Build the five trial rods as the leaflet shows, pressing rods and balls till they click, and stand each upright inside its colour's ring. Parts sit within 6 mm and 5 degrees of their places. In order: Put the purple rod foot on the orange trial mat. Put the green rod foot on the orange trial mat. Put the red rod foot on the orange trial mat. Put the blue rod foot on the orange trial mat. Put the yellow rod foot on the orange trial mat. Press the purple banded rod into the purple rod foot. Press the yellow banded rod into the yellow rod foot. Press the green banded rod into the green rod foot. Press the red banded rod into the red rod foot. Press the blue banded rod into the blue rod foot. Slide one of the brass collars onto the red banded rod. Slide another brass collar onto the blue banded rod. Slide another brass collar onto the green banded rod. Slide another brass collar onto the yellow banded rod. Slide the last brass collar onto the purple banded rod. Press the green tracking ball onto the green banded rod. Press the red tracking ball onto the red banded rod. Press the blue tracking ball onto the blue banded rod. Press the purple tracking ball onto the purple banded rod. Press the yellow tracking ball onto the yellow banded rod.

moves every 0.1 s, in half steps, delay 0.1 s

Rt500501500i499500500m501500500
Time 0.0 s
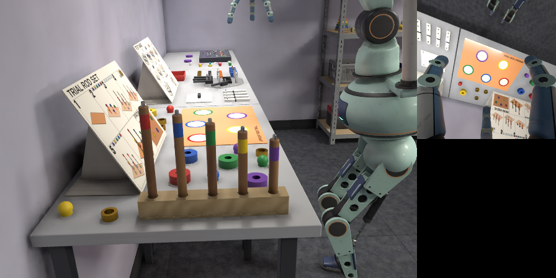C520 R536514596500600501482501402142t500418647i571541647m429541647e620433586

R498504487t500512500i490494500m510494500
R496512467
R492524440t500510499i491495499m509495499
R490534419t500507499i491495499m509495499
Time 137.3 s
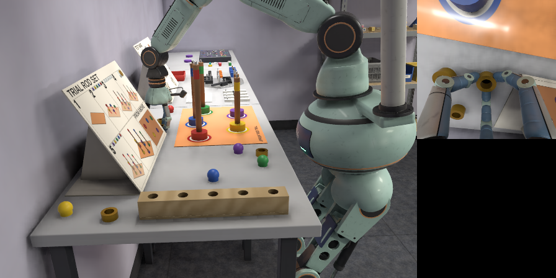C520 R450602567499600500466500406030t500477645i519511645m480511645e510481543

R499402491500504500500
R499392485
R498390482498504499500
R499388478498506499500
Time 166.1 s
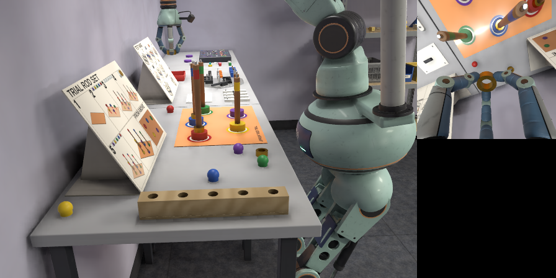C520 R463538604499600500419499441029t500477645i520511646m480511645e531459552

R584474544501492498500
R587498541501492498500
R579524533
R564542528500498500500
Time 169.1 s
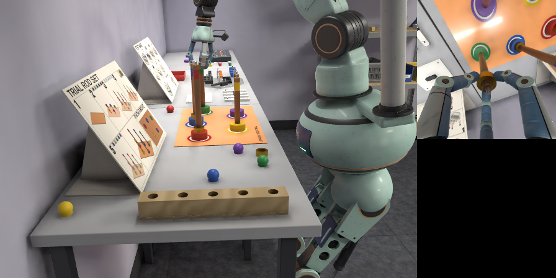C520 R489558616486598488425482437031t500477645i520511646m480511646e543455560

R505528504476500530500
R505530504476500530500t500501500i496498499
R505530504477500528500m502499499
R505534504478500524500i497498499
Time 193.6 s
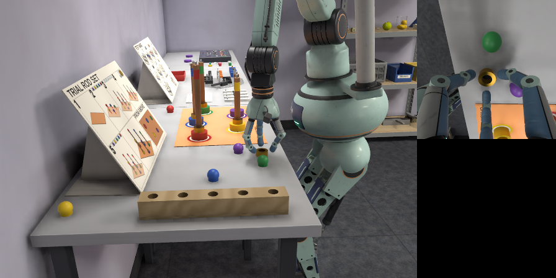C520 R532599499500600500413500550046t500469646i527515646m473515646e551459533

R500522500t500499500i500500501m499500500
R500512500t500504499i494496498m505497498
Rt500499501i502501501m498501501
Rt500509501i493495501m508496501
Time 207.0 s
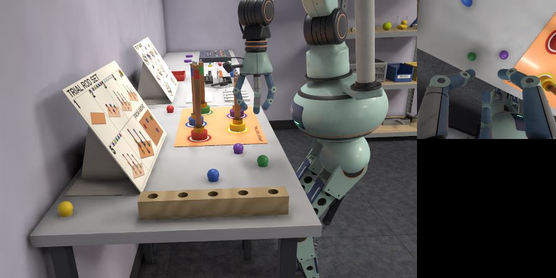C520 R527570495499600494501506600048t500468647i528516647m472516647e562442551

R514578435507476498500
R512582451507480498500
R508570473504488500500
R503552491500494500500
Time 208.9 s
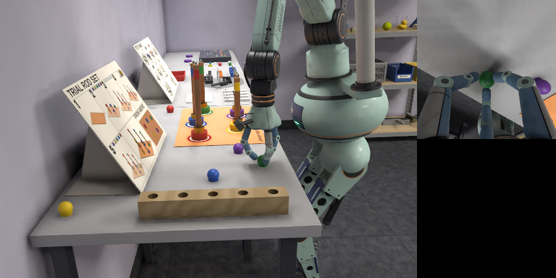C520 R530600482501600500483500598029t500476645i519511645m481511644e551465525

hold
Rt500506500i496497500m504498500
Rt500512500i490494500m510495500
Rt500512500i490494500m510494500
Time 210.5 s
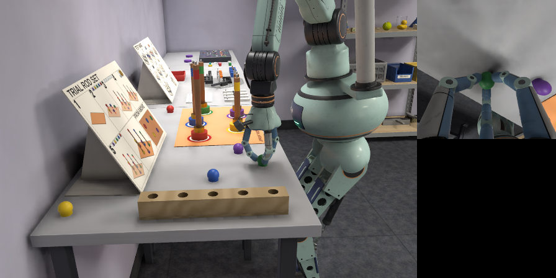C520 R530599482500600500483500598022t500482645i517509646m483510646e551464525

R483446547
R477438562
R474432571
R472432575
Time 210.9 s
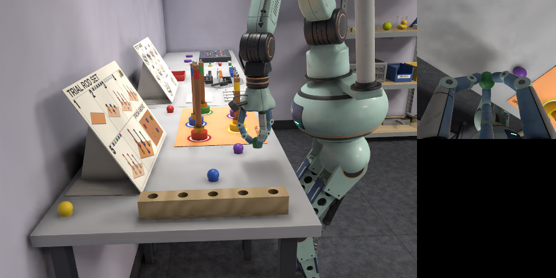C520 R526588491500600499483501599022t500482645i517509646m483510646e553455535

R472434575
R473436578
R472436581
R472440581
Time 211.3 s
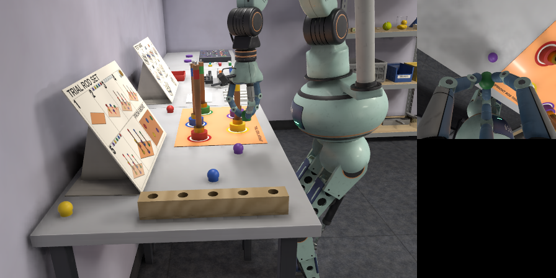C520 R521575505500600499483501599022t500482645i517509646m483510646e558445551

R471442583
R471446585
R469448589
R470454591502500501500
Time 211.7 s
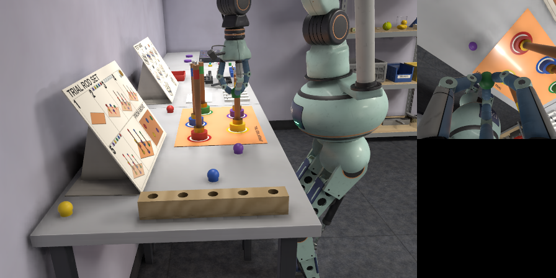C520 R514560526500600499483501598022t500482645i517509646m483510646e564438565

R470458591
R471462594
R471466596
R470472598
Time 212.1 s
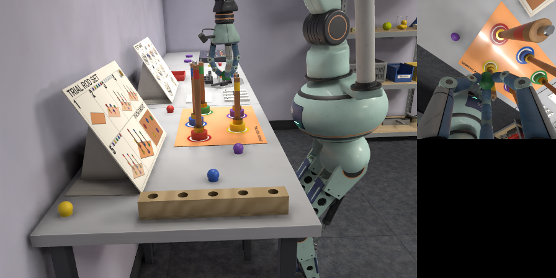C520 R508551546500600499483501599022t500482645i517509646m483510646e571434574

R469476601
R468480599
R468482599502500501500
R469484601t500522487i470485478m530482477
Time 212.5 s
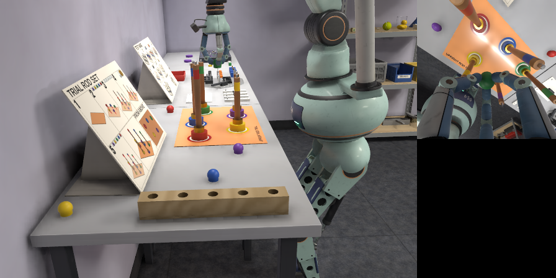C520 R503546565500600499483501599022t500482645i517509646m483510646e573434578

R468484603
R468484603
R469484600
R467484601
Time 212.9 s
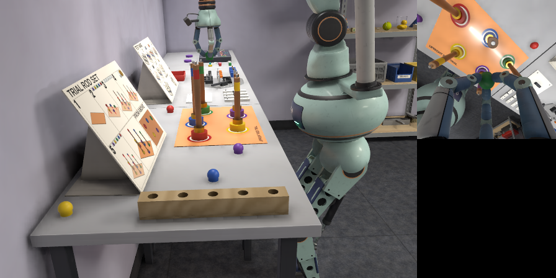C520 R497542587500600499483501599022t500482645i516509646m483510646e570434582

R468484597
R472486586
R479492563
R488508538
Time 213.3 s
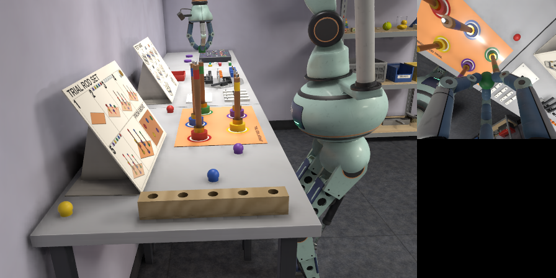C520 R489538610500600499483501599022t500482645i516509646m483510646e564437587

R495520513
R499516502
hold
hold
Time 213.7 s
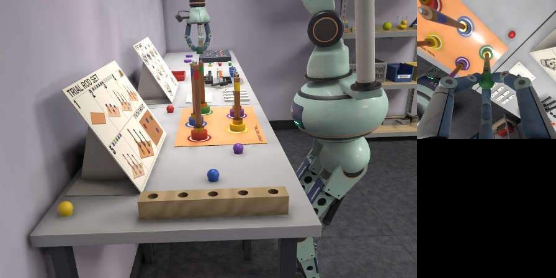C520 R488540615500600500483500599022t500482645i516509646m483510646e561438589

hold
hold
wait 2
R501514503
R502528505
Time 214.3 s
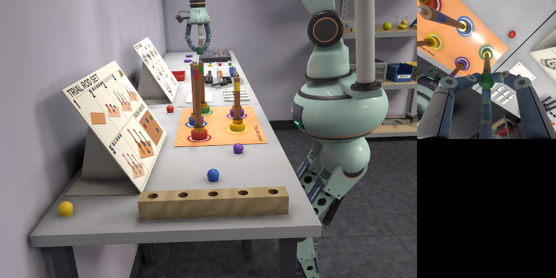C520 R488541615500600500483500599022t500482645i516509646m483510646e561438589

R500528504
R499520502
R500516500
R503516499
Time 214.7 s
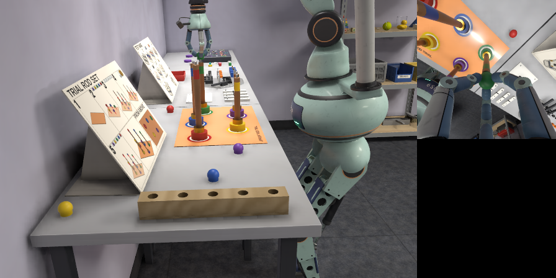C520 R488546616500600500483500599022t500482645i516509646m483510646e559439590

R500516500
R500514500
R500516500
R500520500
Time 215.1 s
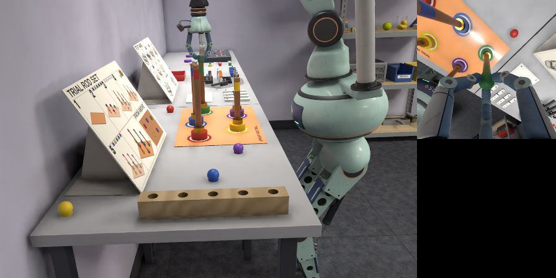C520 R488548615500600500483500599022t500481645i516509645m483509646e558440590

Rt500523486i471483478m530483478
R500518500
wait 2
R500510500
R500504500t500518491i477487486m524487486
R500504500t500506497i492495496m509495496
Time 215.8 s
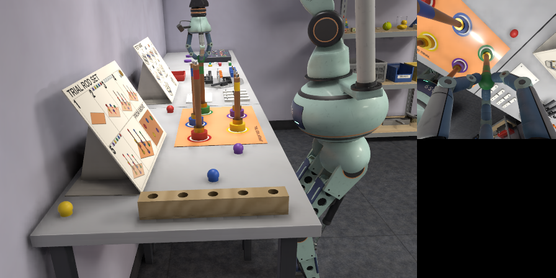C520 R488549615500600500483500599022t500481644i516509645m482509645e558440590

Rt500499500i501500500m499500500
Rt500497500i502501500m498501500
Rt500496500i504502500m496502500
Rt500492501i507505501m494504501
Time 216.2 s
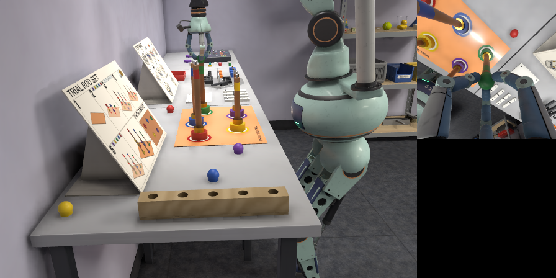C520 R488549615500600500483500599028t500478645i519510645m480510645e558440590

Rt500490501i508506501m493505501
Rt500495501m496504501
Ri502502501m498502501
hold
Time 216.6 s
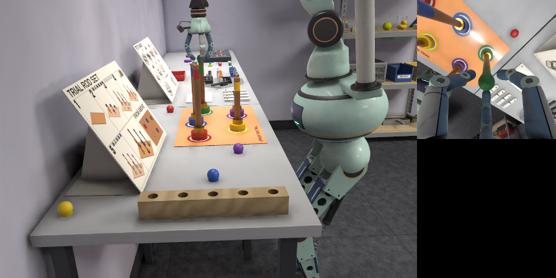C520 R488549615500600500483500599045t500470646i527516647m474515647e557440590

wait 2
R500478500t500499501
R497456501t500498501i501500500m499501500
R483448504
R466452511t500499500
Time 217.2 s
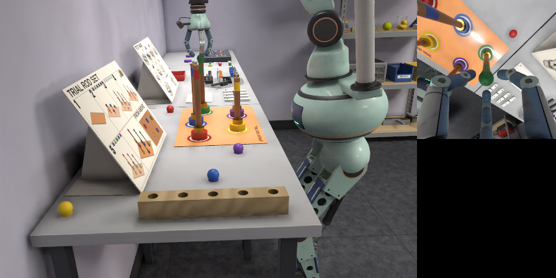C520 R488544616500600500483500599046t500469647i526515647m473515647e559439590

R439466520
R420486526
R410518529
R416546526
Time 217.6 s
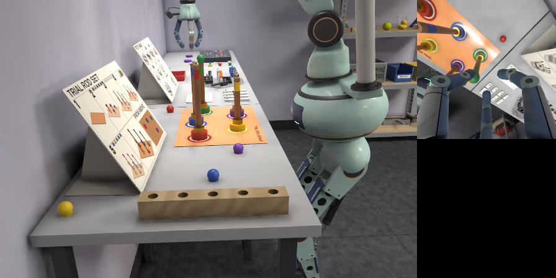C520 R476537619500600500483500599048t500468647i527516647m473516647e552443592

R427570518
R440586512
R453598506
R463604503
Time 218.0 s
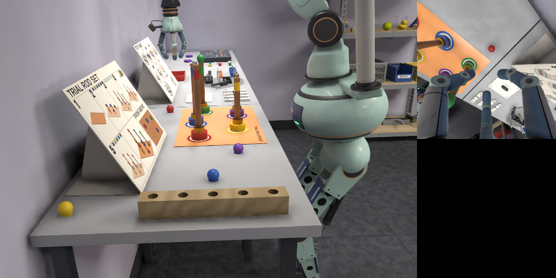C520 R462548623501600500483500599048t500468647i527516647m473516647e536456598

R475606499
R485608494
R493606495
R498602495
